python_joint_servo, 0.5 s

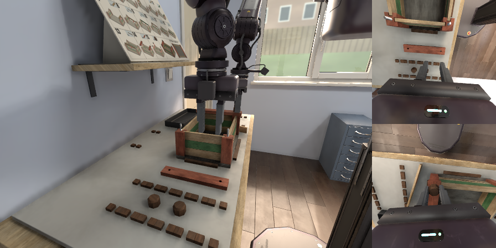R joints 103 0 -131 103 -48 4 -7, 377 4 137, 0 0 -100, -28 96 0, 26. L joints 83 75 -102 116 -73 -10 43, 376 334 171, 1 0 -100, -100 -8 -1, 30. Torso joints 943. Camera 251 702 323, 43 -83 -34, -89 -45 -3
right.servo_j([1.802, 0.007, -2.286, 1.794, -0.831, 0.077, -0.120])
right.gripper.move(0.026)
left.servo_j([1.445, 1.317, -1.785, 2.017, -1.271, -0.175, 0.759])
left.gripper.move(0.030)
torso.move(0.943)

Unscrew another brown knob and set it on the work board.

right.servo_j([1.815, -0.017, -2.317, 1.788, -0.794, 0.090, -0.307])
right.gripper.move(0.000)
left.servo_j([1.441, 1.313, -1.787, 2.012, -1.265, -0.177, 0.756])
torso.move(0.946)
